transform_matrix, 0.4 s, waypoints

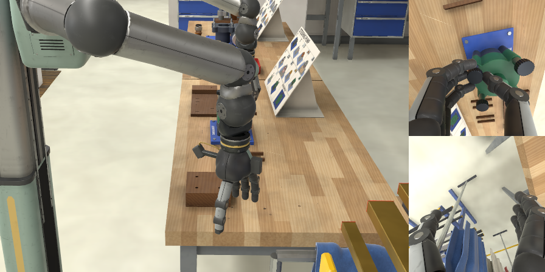R 476 -413 191, 1 3 -100, 43 90 3, 122, tips 0 -71 144, 23 69 147, 0 69 147, -23 69 147. L 547 366 150, 0 0 -100, -97 25 0, 22, tips 0 17 144, 23 -10 144, 0 -22 147, -23 -9 144. Base. Camera 415 -1407 806, 0 91 -41, 100 1 1
right matrix: -0.903 0.429 0.011 0.476 0.430 0.903 0.025 -0.413 0.001 0.028 -1.000 0.191; gripper: 0.122; thumb: 0.000 -0.071 0.144; index: 0.023 0.069 0.147; middle: 0.000 0.069 0.147; ring: -0.023 0.069 0.147
left matrix: -0.250 -0.968 0.004 0.547 -0.968 0.250 -0.002 0.366 0.001 -0.004 -1.000 0.150; gripper: 0.022; thumb: 0.000 0.017 0.144; index: 0.023 -0.010 0.144; middle: 0.000 -0.022 0.147; ring: -0.023 -0.009 0.144
base: 0.000 0.000 0.000

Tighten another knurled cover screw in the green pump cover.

right matrix: -0.903 0.430 0.010 0.477 0.430 0.903 0.025 -0.413 0.001 0.027 -1.000 0.191; thumb: 0.000 -0.070 0.145
left matrix: -0.910 -0.414 -0.001 0.550 -0.414 0.910 -0.001 0.368 0.001 -0.001 -1.000 0.148; gripper: 0.007; thumb: 0.000 0.006 0.140; index: 0.023 -0.011 0.144; middle: 0.000 -0.008 0.143; ring: -0.023 -0.010 0.144
base: 0.000 0.000 -0.001
